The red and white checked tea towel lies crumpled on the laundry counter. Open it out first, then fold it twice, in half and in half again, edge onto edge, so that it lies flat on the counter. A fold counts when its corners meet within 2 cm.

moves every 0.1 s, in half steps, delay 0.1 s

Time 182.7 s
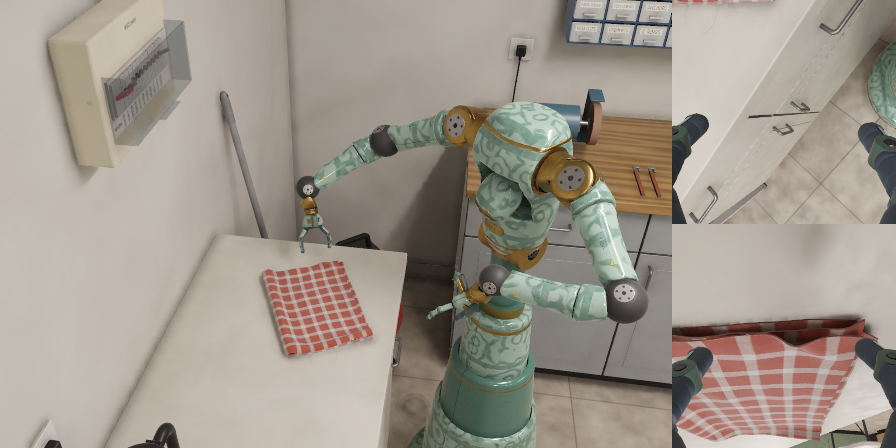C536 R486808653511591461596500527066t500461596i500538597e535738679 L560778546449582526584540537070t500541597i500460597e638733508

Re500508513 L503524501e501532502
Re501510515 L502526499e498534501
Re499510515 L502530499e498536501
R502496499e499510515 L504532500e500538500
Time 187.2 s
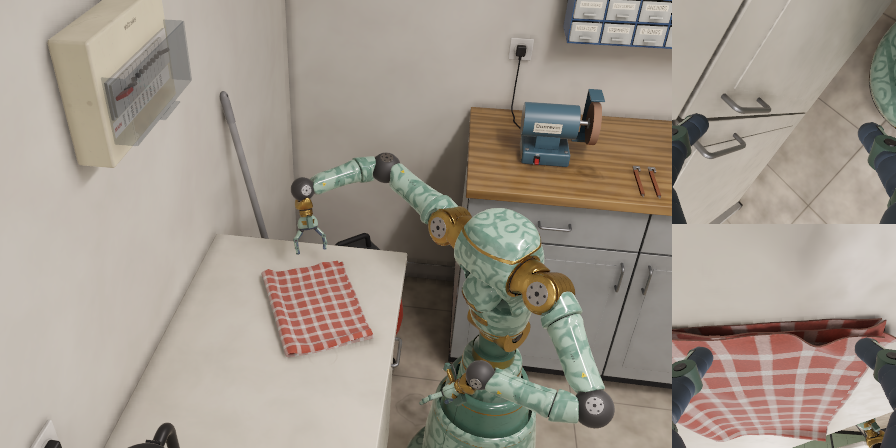C536 R481809651512591461596500528066t500461596i500538597e537766690 L560848546449582526584540537070t500541597i500460597e639812509

R475504494e473510480
R475504494e471490474
R471504491498498501500e469464462
R455506487e456450437
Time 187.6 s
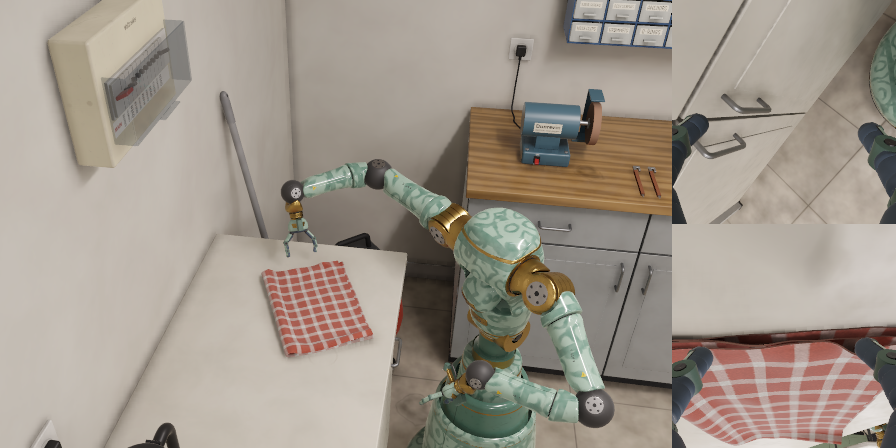C536 R475810650512591461596499528066t500461596i500538597e531768686 L560848546449582526584540537070t500541597i500460597e639811509

R438508482e442468417
R446508481501498502500
R465508487
R486504497
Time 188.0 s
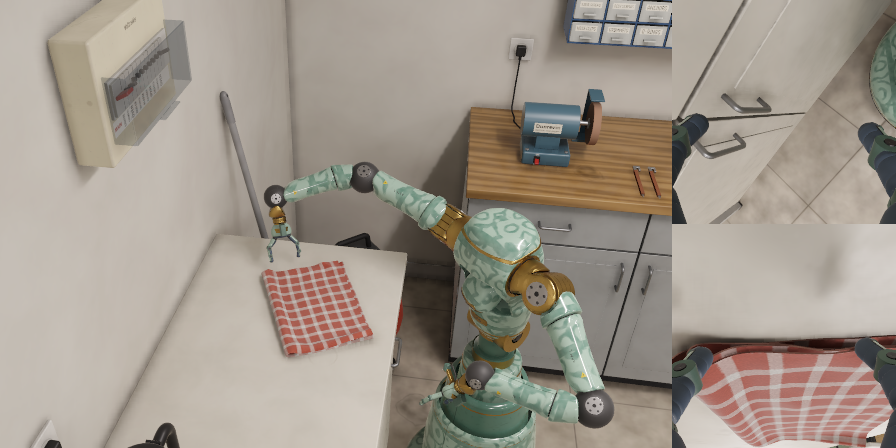C536 R463812647512591461595500530066t500461596i500538597e521762671 L560848546449582526584540537070t500541597i500460597e639812509

R500500500
hold
hold
R505502496497500499500t500498500i500503500
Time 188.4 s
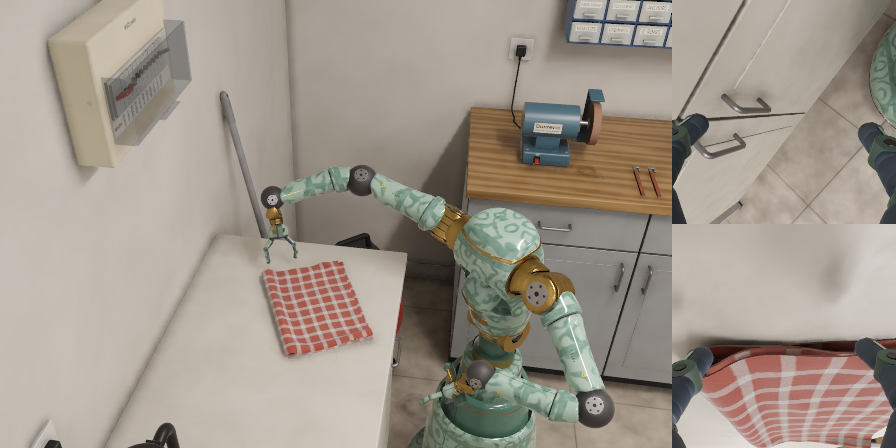C536 R462812647512591461595500530066t500461596i500538597e519763668 L560848546449582526584540537070t500541597i500460597e640811509

R505506492497502499500
R505508490496502500500t500498500
R507508489496502500500
R507508489495502498500
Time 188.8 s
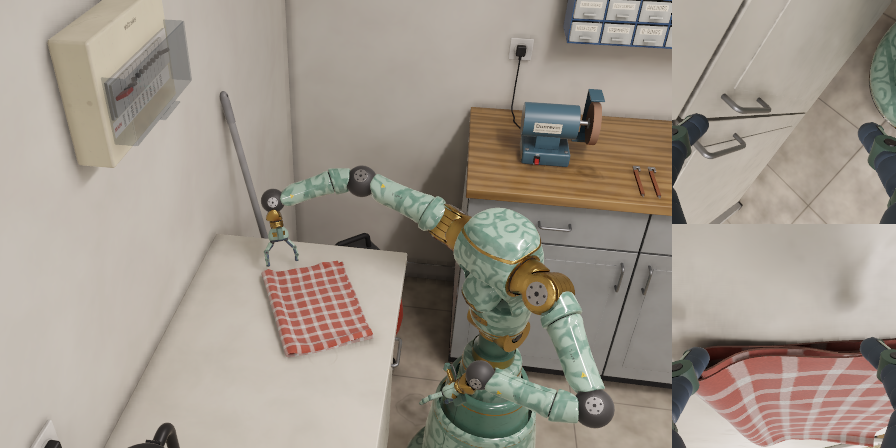C536 R462814645512590458596500529071t500459596i500541597e519763669 L560848546449582526584540537070t500541597i500460597e640812509

R507506489
R506504487497502499500
R506502487
R506502487
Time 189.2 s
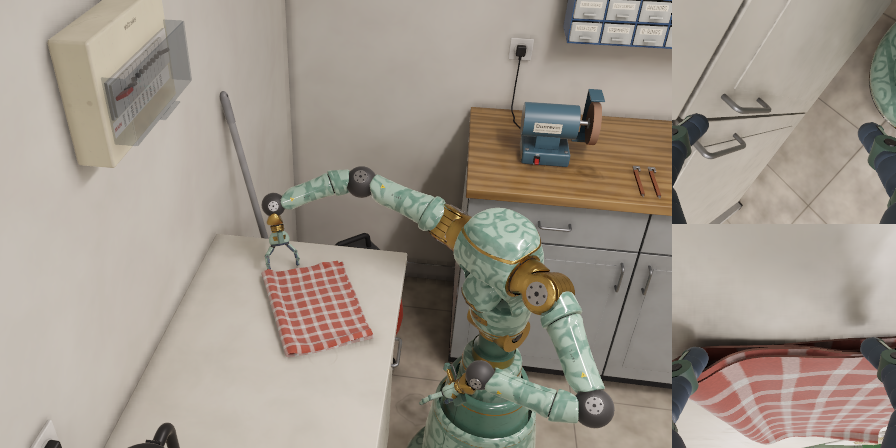C536 R463816642513589456596500528071t500458596i500541597e519764669 L560848546449582526584540537070t500541597i500460597e639812509

R506502487501498502500
R505506492
R504508499
R504506500
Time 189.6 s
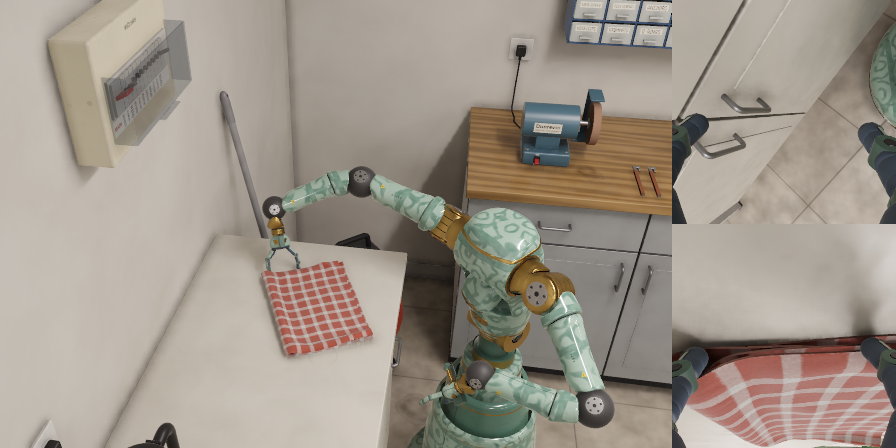C536 R463817640513589456596500528071t500458596i500541597e519764668 L560848546449582526584540537070t500541597i500460597e639812509

hold
hold
hold
Rt500497500i500505500
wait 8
R500502500
R499502498
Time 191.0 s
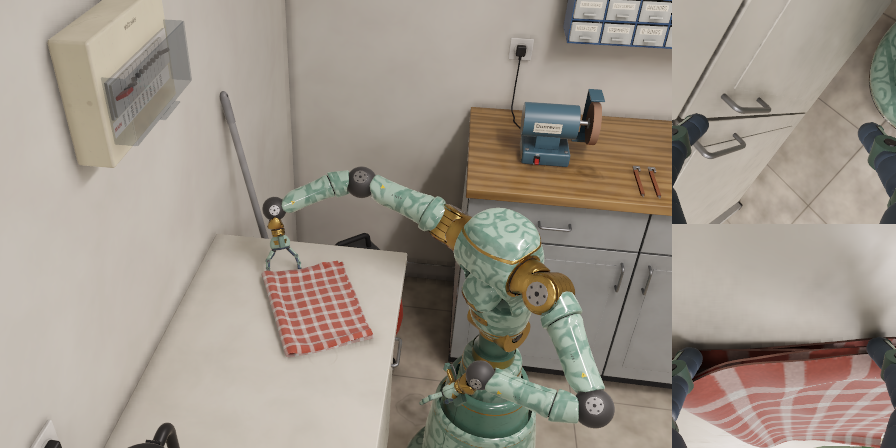C536 R463817640513589456596500528077t500456596i500544597e519764668 L560848546449582526584540537070t500541597i500460597e639812509

R497502499
R497502499500500500500
hold
hold
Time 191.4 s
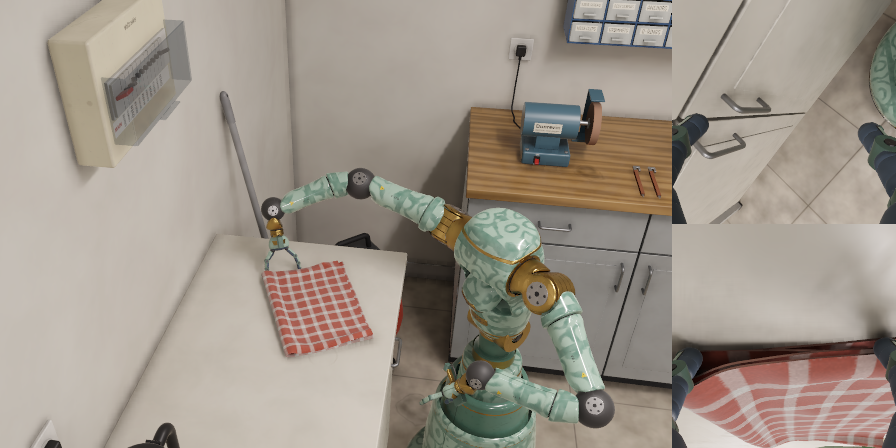C536 R462817640513589456596500528080t500456596i500547596e518764667 L560848546449582526584540537070t500541597i500460597e639812509

Rt500498501
hold
hold
Rt500495500
Rt500494499
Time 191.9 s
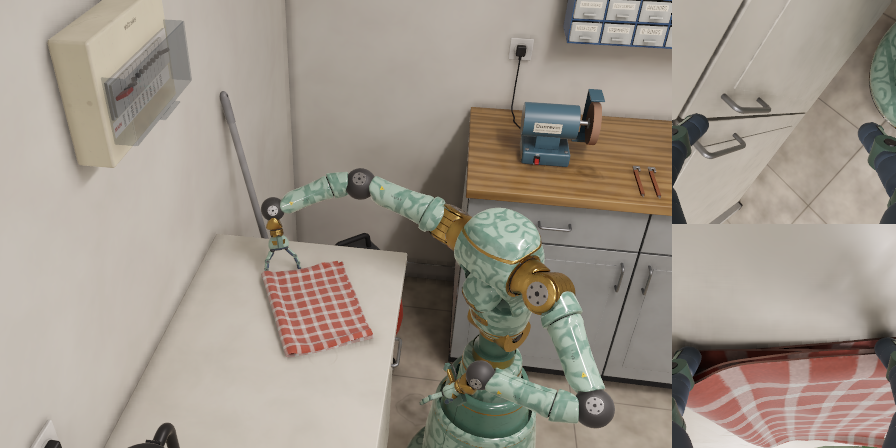C536 R462817640513589456596500528082t500455597i500547596e518764667 L560848546449582526584540537070t500541597i500460597e639812509

Rt500496499
Rt500497499
Rt500499500
Rt500501500
hold
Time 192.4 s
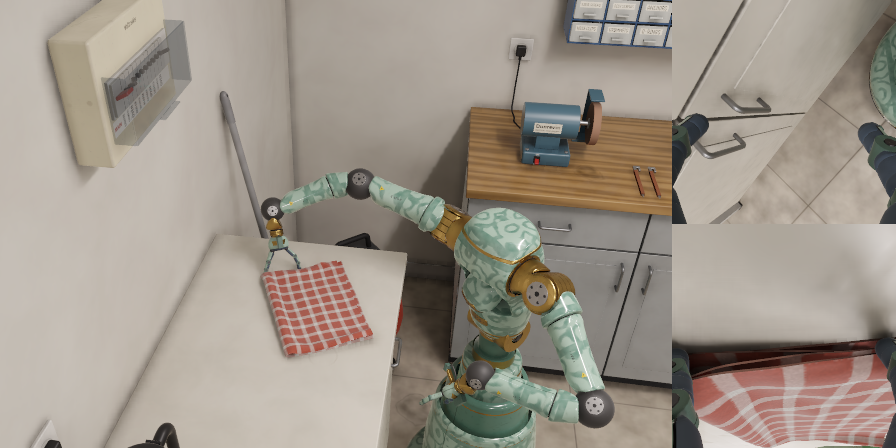C536 R462817640513589456596500528083t500449596i500547596e518764667 L560848546449582526584540537070t500541597i500460597e639812509

hold
hold
hold
R502494510
R501488521
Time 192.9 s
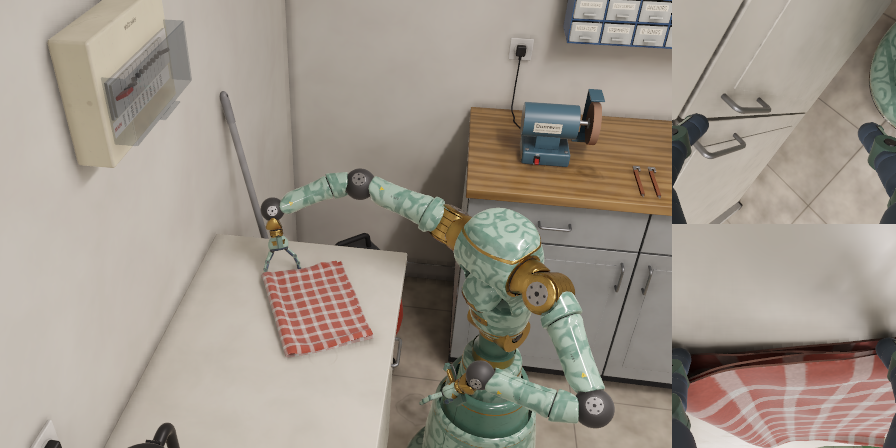C536 R462817640513589456596500528083t500450596i500548596e518764667 L560848546449582526584540537070t500541597i500460597e639812509

R506486528
R513486529
R523484528
R530482523
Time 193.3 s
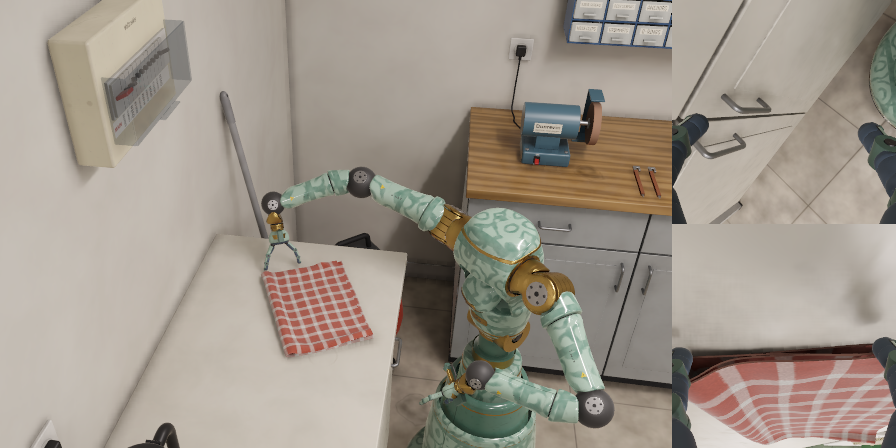C536 R463815645513589456596500528083t500451597i500546597e519764669 L560848546449582526584540537070t500541597i500460597e640812509

R537482518
R540484515502502499500
R540488511503502501500
R541490508503500501500
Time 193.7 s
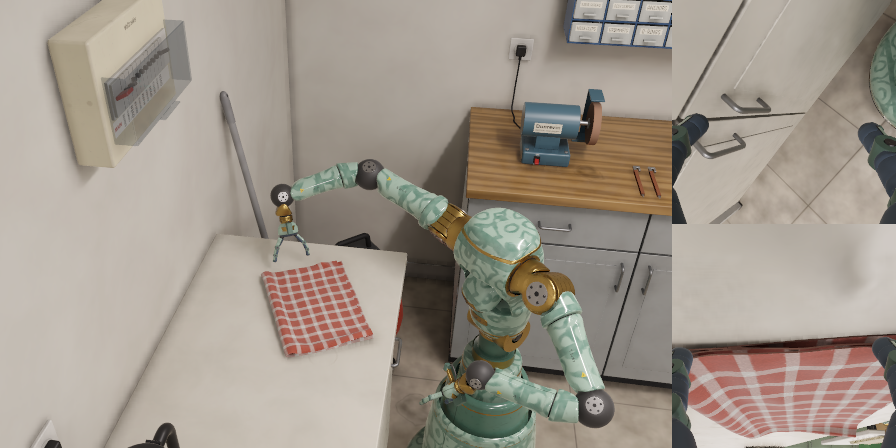C536 R470812649513589457596500528083t500451597i500546597e526764679 L560848546449582526584540537070t500541597i500460597e640812509

R541490508503500501500e530544542
R541492508503500501500e526592535
R539492503503498501500e515628518
R539490501503500503500e508616499
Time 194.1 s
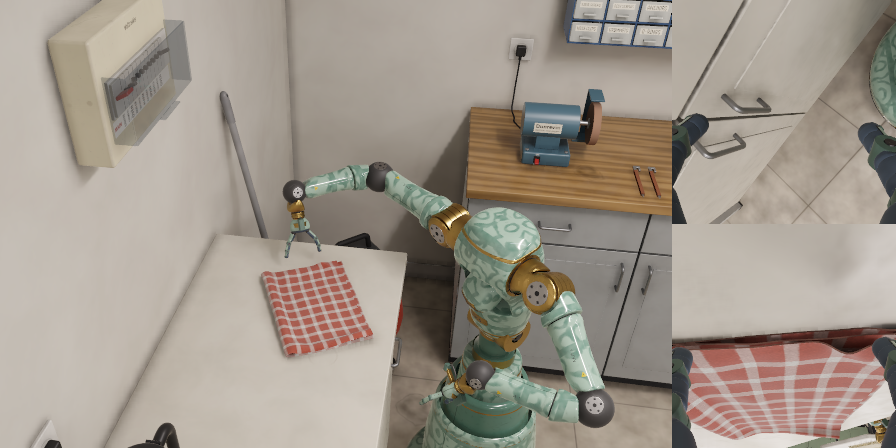C536 R477811651512590458596500527083t500451597i500546597e533775688 L560848546449582526584540537070t500541597i500460597e639811510

R537492508
R532492507503502501500
R521494505
hold
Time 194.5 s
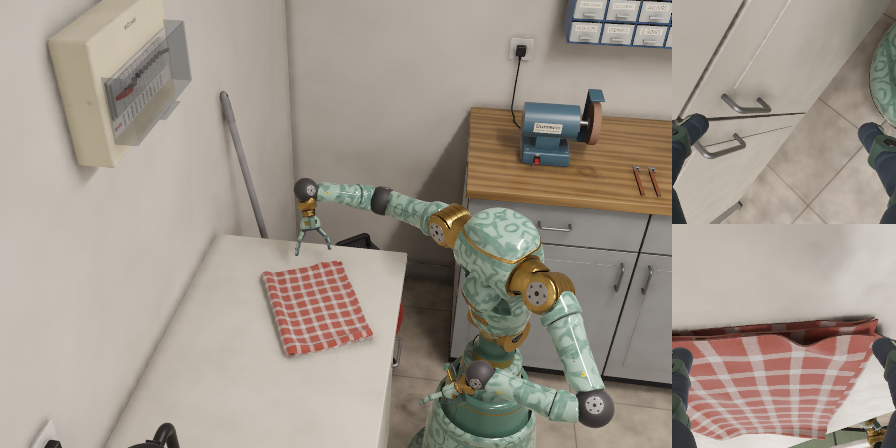C536 R485809652511591460596500527083t500451597i500546597e536794688 L560848546449582526584540537070t500541597i500460597e639811510

hold
R506502493501492502500t500501500i500497500e501490504
R508508488501486504500t500505500e502488506
R509512484502484506500e502486506
